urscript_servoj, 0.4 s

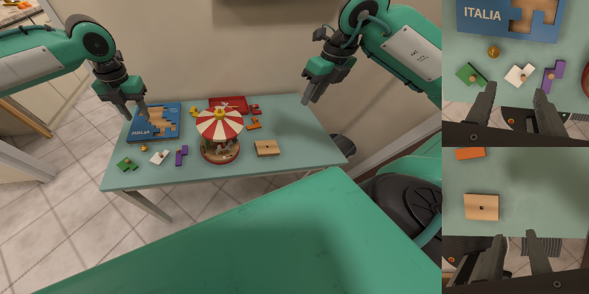R joints 91 86 -65 125 -74 111 -135, 385 -432 230, 0 0 -100, -5 -100 0, 27. L joints 102 30 -89 101 102 -95 53, 557 88 190, 0 0 -100, -31 -95 0, 46. Torso joints 509. Camera 122 -29 511, 55 -22 -80, -37 -93 0
servoj([1.5925, 1.4973, -1.1266, 2.1854, -1.2869, 1.9460, -2.3478]) # right
rq_move(193) # right
servoj([1.7824, 0.5244, -1.5533, 1.7621, 1.7752, -1.6517, 0.9317]) # left
rq_move(148) # left
set_torso([0.509])

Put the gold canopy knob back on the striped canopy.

servoj([1.7022, 0.6023, -1.5891, 1.7862, 1.6890, -1.5990, 0.8759]) # left
